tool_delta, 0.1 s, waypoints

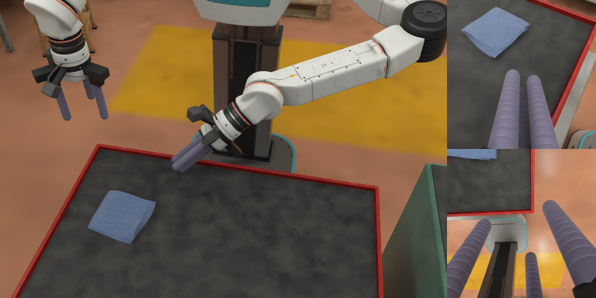R -292 637 734, 1 100 0, -84 1 -54, 74. L -100 754 677, -76 59 -28, -46 -18 87, 13. Camera 1766, 0 72 69, 100 0 0

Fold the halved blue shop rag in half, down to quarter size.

R499499500500501500500 L512503491501499500500
